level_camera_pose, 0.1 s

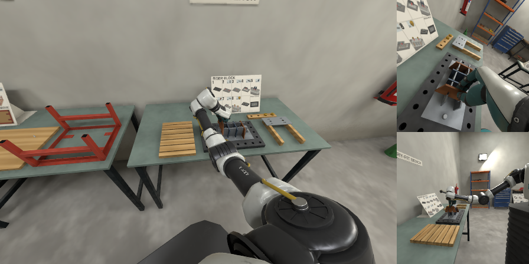R 151 509 649, 2 98 20, 100 -3 5, 0, tips 15 39 124, 25 53 126, 7 54 125, -10 40 61, -21 39 54. Base. Head -32 42. Camera 636, 1 69 73, 100 -1 0
R538627412502598520600497505000t500500500i500500500m500500500r500500500l500500500 B500500500 E500500

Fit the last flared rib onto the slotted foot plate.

R538629412t503520492i497490496m499491495l500501501
